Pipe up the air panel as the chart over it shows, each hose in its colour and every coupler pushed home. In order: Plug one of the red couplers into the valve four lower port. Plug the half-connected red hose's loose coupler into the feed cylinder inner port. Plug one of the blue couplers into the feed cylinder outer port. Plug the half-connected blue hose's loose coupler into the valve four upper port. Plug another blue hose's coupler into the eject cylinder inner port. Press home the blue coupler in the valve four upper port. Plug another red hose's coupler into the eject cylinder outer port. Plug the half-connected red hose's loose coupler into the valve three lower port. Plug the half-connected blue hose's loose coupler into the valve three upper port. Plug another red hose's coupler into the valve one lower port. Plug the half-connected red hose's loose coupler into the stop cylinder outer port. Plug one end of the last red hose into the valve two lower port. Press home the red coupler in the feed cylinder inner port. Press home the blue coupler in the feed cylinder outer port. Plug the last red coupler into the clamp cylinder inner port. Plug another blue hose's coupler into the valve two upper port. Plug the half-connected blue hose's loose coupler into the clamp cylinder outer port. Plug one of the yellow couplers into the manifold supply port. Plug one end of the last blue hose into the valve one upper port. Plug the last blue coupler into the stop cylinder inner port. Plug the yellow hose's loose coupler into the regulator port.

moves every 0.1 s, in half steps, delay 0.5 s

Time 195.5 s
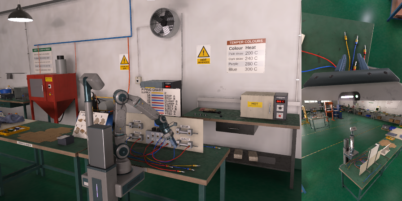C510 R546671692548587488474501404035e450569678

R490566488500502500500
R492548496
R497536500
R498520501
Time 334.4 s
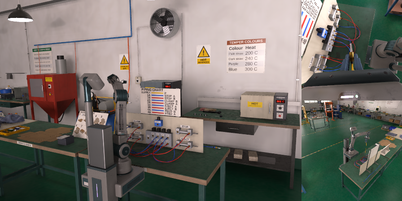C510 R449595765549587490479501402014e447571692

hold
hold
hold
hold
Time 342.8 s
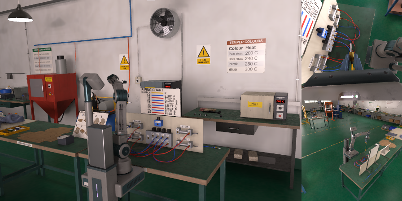C510 R449595765549587490479501402014e447571692

hold
R491498505500494500500
R479498512500490500500
R464500525500484500500e505504525
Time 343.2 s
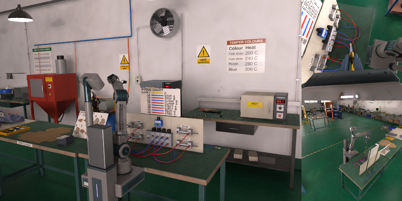C510 R449595765549587490479501402014e447571692

R452500536500478500500e497506534
R441498542500472500500
R435498547501468502500e491512545
R433502551501466502500
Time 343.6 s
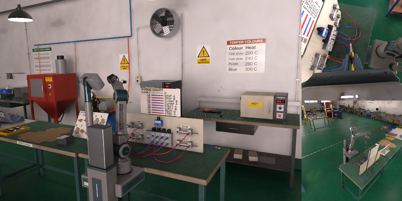C510 R448594766549587491481501402014e447571692

R429506552502466499500
R429506555500466500500
R432504555500466500500e472520550
R432504555501466502500e461518541
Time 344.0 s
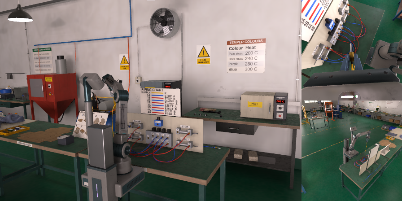C510 R437594773550587499498500400014e447572699

R430506554503466500500e457518536
R433506551500466500500
R438510547500466500500
R453526537500470500500
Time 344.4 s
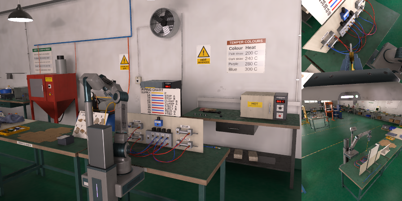C510 R423595785548587511522500403014e444576711

R474540525501478502500
R511544501501490502500
R543540477501500502500
R563532460500504500500
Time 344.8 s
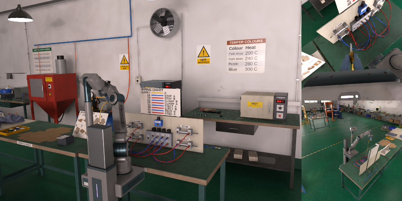C510 R408596796544587523545500411014e436580720

R566528457500506500500
R564526459498506501500
R568524456498506501500
R570526456
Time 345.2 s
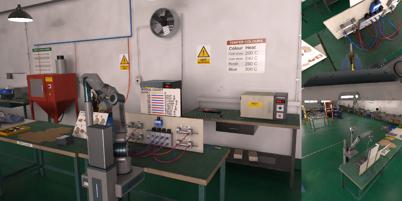C510 R406605799541586529556501417014e436580721

R570530459500504500500
R569534460500504500500
R568536463
R565536466500502500500
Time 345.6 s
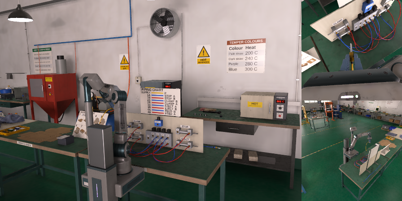C510 R419611790542587527553501415014e443573704

R562540468
R561544470
R559546471
R560550478500498500500
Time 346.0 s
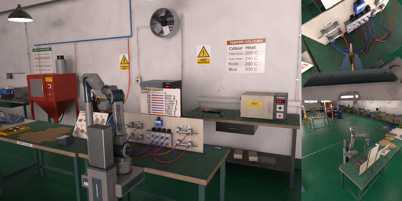C510 R434618782543587526551501414014e440570686

R561554485500496500500
R561558488498494501500
R556562492500490500500
R552566500500488500500
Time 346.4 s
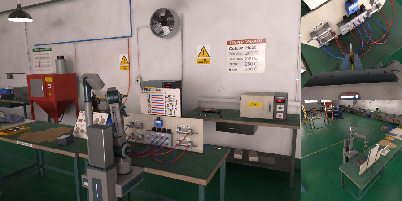C510 R447626775543586526550501414014e435570675

R549568508500486500500
R544568518500482500500
R536570524500480500500
R531568531500480500500
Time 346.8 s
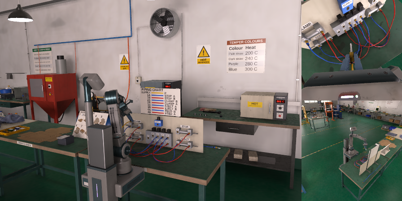C510 R460638772541587527553501415014e434570671

R529568538500480500500
R525568542500478500500
R519570547500478500500
R512568548502480499500
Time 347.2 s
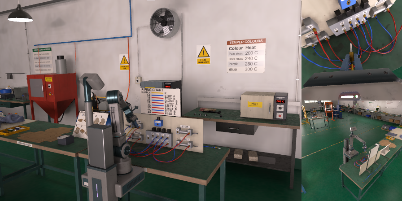C510 R470653774538587532563501422014e436570674

R507566549502480499500
R507560552501480502500
R512556561501482502500
R519550565500486500500
